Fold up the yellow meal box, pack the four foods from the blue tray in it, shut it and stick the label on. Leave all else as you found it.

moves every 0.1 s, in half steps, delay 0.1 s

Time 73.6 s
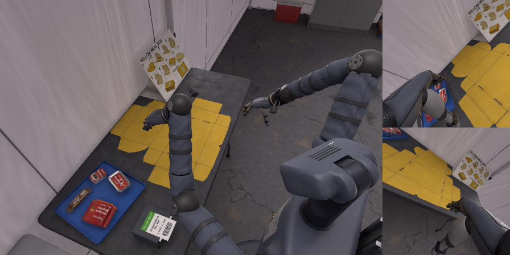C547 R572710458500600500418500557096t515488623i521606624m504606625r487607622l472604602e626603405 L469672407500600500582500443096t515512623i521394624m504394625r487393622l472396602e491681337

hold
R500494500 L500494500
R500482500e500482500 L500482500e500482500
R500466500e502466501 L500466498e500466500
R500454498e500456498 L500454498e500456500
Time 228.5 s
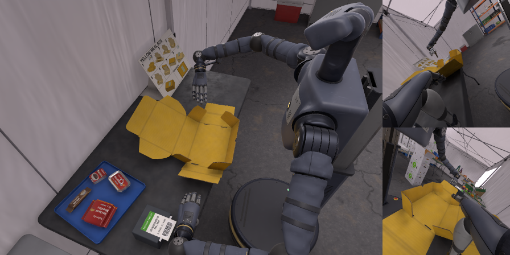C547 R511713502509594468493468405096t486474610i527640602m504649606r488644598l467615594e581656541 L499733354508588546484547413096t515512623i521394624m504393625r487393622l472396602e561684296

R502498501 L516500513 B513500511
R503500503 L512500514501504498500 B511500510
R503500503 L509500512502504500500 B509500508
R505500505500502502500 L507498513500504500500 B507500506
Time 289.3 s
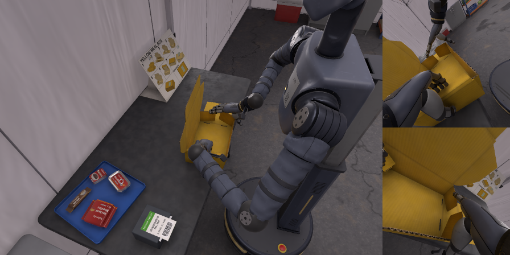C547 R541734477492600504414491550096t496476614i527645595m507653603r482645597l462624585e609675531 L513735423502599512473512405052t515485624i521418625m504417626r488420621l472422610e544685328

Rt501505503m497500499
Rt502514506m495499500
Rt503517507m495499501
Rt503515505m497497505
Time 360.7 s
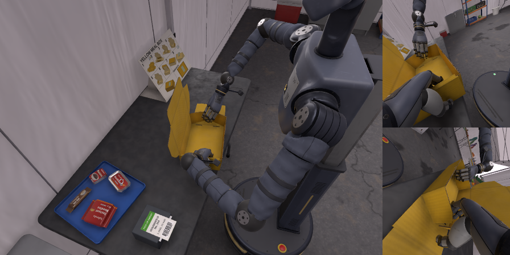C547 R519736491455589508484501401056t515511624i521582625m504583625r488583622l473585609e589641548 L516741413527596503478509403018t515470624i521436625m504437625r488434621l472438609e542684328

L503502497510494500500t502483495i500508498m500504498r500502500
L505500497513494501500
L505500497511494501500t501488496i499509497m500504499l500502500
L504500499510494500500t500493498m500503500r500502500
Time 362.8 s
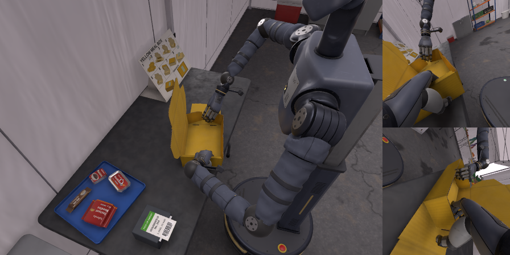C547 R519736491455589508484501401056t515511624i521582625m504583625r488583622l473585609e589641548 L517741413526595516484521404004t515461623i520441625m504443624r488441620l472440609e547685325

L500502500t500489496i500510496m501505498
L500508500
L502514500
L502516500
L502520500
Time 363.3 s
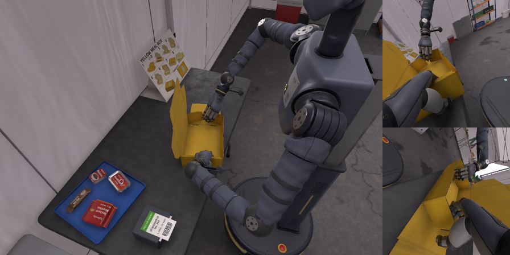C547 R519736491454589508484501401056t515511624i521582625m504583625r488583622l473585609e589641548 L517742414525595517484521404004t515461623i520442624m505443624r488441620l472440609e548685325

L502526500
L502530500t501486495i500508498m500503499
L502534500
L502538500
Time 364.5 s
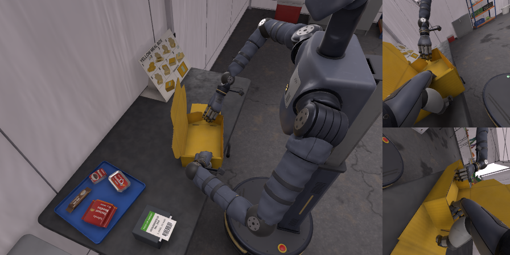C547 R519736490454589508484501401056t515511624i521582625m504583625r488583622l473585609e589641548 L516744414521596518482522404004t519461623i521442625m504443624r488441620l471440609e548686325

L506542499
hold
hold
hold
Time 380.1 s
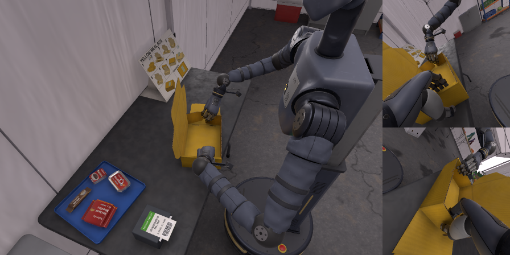C547 R518738487465593507480500402000t516540623i521551625m505552624r488547621l473549609e610677530 L517732412513597520491521403047t515484624i521422625m504422625r488422622l472419609e552682317

Re516550440
Re513548435
Rt504524489i498481491m500493496e508544432
Rt502512496i499490496m500497498e503532448
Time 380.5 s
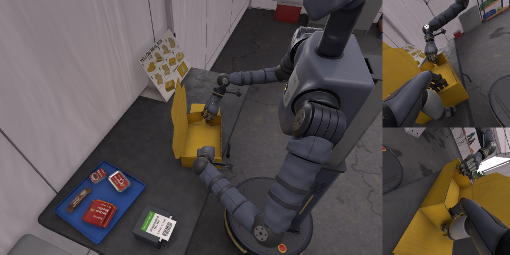C547 R518738487465593507480500402000t516540623i521551625m505552624r488547621l473549609e614689514 L517732412513597520491521403047t515484624i521422625m504422625r488422622l472419609e552682317

R500502502t500499500i500501500m500501500
R501492504t500498500i500502500m500502500r500502500l500502500
R501478504t500497500i500503500m500503500r500504500l500504500
R503454505498502499500t500497500i500503500m500504500r500505500l499505500
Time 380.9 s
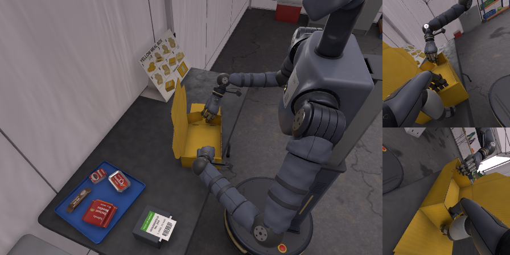C547 R518737487465593508479500402001t516537624i521554626m505553624r488548621l473550609e614691512 L517732412513597520491521403047t515484624i521422625m504422625r488422622l472419609e552682317

R513434509493502498500t500492500i500512500m500509501r500509500l499515501
R523424517491502496500t500484500i500517500m500516501r500520501l500520500e515484525
R532424523489502497500t499477500i500519499m500519501r500529501l500525500e521480526
R538438530488506495500t499473500i500522500m500522501r500531500l499525499e533478525
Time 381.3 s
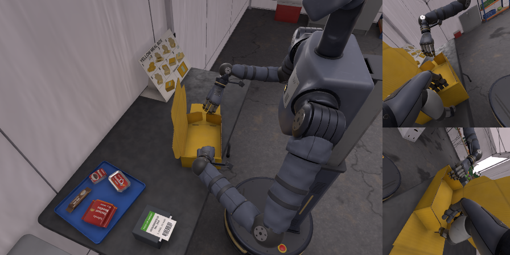C547 R521722490467594503478496403026t516526624i521567626m505566625r488563622l472567610e616688516 L517732412513597520491521403047t515484624i521422625m504422625r488422622l472419609e552682317

R544458536488514493500t500475501i500527500m500524502r500530499l498526496e542478518
R549472546487520491500t500474499i500526500m500526501r500523500l500523493e552480512
R552480553489524490500i500518499m499523500r500516500l501516493
R556484558489524490500m499514499r500508500
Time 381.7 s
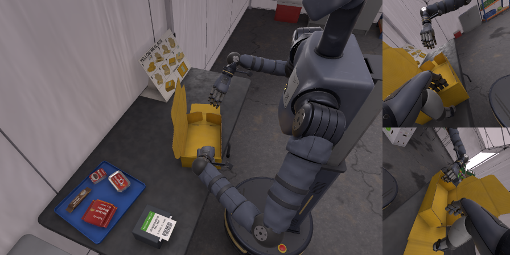C547 R532713498472596498467488407090t515493624i521600626m505596627r488599622l471599605e625683520 L517732412513597520491521403047t515484624i521422625m504422625r488422622l472419609e552682317

R556488560489524490500i500504499r500506499
R557492554489524490500m500502499l501500500
R556498544492524492500l500501500
R556504535492524494500r500501500l500500501
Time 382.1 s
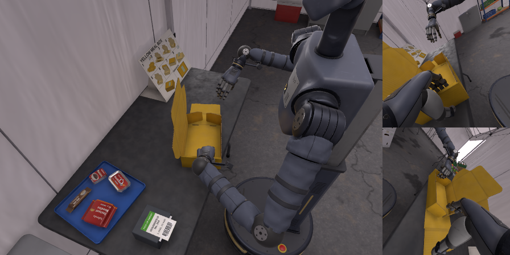C547 R545711510477597494449483416096t515488623i521604625m504606626r488606621l472604602e639678520 L517732412513597520491521403047t515484624i521422625m504422625r488422622l472419609e552682317

R557508531493524496500l500501500
R562518524493524496500
R566528518493524498500e555500441
R567538512493522498500e553500433
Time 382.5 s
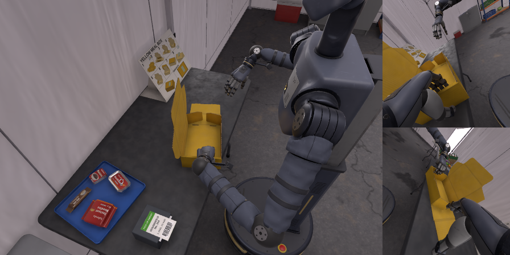C547 R560714517479597492432480429096t515488623i521604625m504607625r488607621l472604603e655677508 L517732412513597520491521403047t515484624i521422625m504422625r488422622l472419609e552682317

R570546507493522498500e550496430
R573554502493524498500
R578562497493524498500
R579564493495522497500
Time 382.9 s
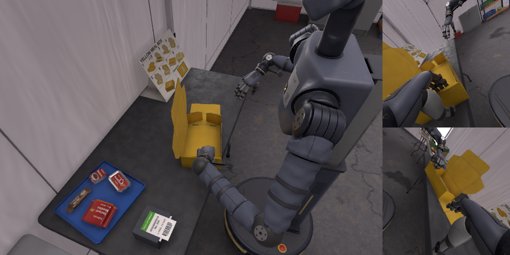C547 R576726517478597491421477444096t515488623i521604625m504607625r488607621l472603603e665675491 L517732412513597520491521403047t515484624i521422625m504422625r488422622l472419609e552682317

R573564488495520497500
R561558487495518497500
R549548488496514499500
R531532492498508499500
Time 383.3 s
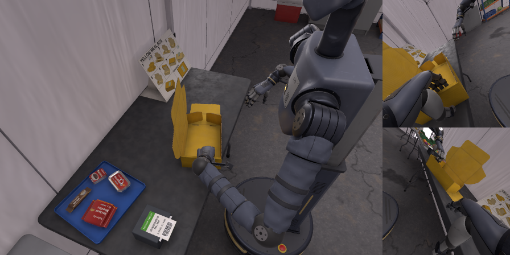C547 R589737515478597490414476455096t515488623i521604625m504607625r488607621l472603603e669674480 L517732412513597520491521403047t515484624i521422625m504422625r488422622l472419609e552682317

hold
hold
hold
R500500500
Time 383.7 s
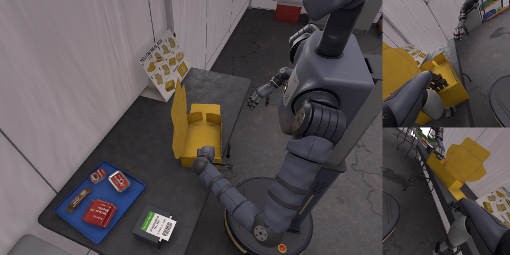C547 R591740514479597490413476457096t515488623i521604625m504607625r488607621l472603603e670674477 L517732412513597520491521403047t515484624i521422625m504422625r488422622l472419609e552682317

Rt514495498i501507497m500511498r499511496l498505497
Rt513485494i501506498m500514496r498513495l496504498
Rt512484493i502506498m501514496r497513494l495503498
Rt510488493i502506497m501514494r497513493l496503498
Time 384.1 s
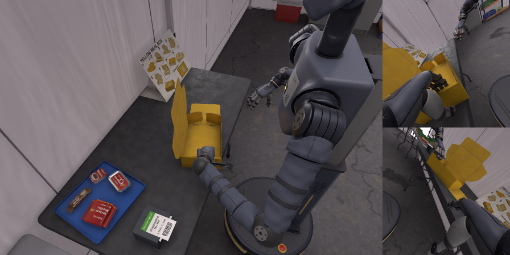C547 R592740514479597490413476457096t528479620i522610623m504620622r486619617l469607601e670674477 L517732412513597520491521403047t515484624i521422625m504422625r488422622l472419609e552682317

Rt513492494i502505498m500513494r498512493l497504497
Rt512494495i501506497m500513493r499512492l498504497
Rt511498496m500513492r499511491l499504497
Rt513498495i500506497m500510494r499511490l499504496
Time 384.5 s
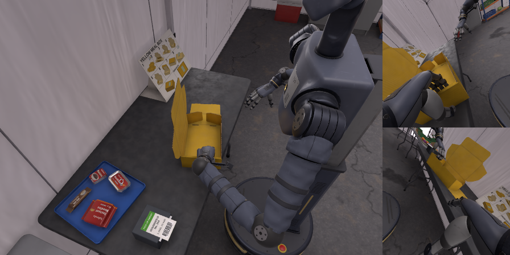C547 R591740514479597490413476457096t541474615i524613621m504634615r484632609l466611598e670674477 L517732412513597520491521403047t515484624i521422625m504422625r488422622l472419609e552682317

Rt513497494m500507495r499509492
Ri500505497m500505497l499503497
Rt511501496i501505497m500504498r500504497
Rt512501495i501505497m500503498r500502498
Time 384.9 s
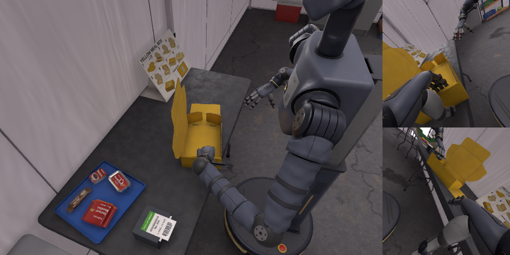C547 R591740514479597490413476457096t555471609i524617619m504644609r483643599l466613596e670674477 L517732412513597520491521403047t515484624i521422625m504422625r488422622l472419609e552682317

Rt512501495m500504498l499504497
Rt512502494i500505497m500504497r500502497
Rt512501492i500505496m500504497l499503497
R502498500t511499491i500505496m500504496r499504495l499503496
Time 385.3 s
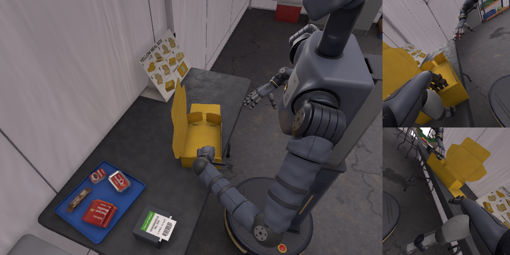C547 R591740514479597490413476457096t571475604i525622616m504649606r483643600l464617593e670674477 L517732412513597520491521403047t515484624i521422625m504422625r488422622l472419609e552682317

R504496501t508500494i500505496r499504495l499503496
Rt506501496m500503497r499504495l498504495
Rt507502496r500503497l498505495
Rt509502493i501505496
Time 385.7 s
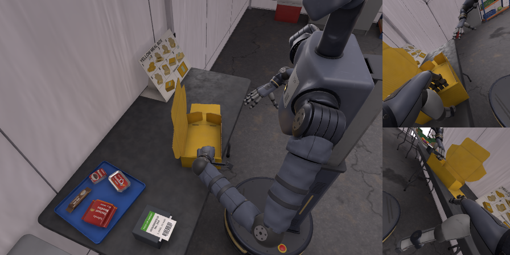C547 R592740514479597490413476457096t582475596i524624615m504653602r482648594l463621588e670674477 L517732412513597520491521403047t515484624i521422625m504422625r488422622l472419609e552682317

Rt509502492r500499502
Rt510500489i501505496r500497503l500501499 L500496500500500502500t500506500i500495500m500495500r500494500l500495500
Rt509502490l499501498 L500478502499500504500t500514500i500487500m500486500r500486500l500487498
Rt508502491i500505496r500502498 L501456504500498508500t500521501i500479500m500479501r500483500l500482495
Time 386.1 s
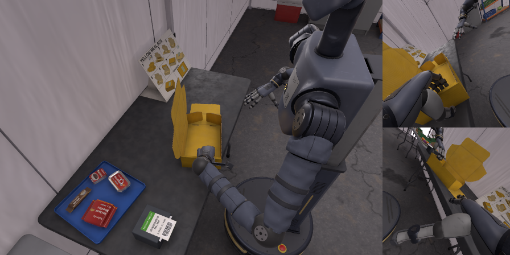C547 R592740514479597490413476457096t594481587i525625614m504653602r482645598l462624585e670674477 L517731412512597520491521403053t515487624i521419626m504420625r488419622l472416609e552682316

Rt508502490r500504495l499502497 L500442506501498514500t500518500i500484500m500481500r500482500l500485495
Rt507503492i500505496 L498442517502498516500t500512499r500488500
Rt507504490i501505496r500503496 L496452542500496510500i500496499
Rt508504488 L494466567i500497500
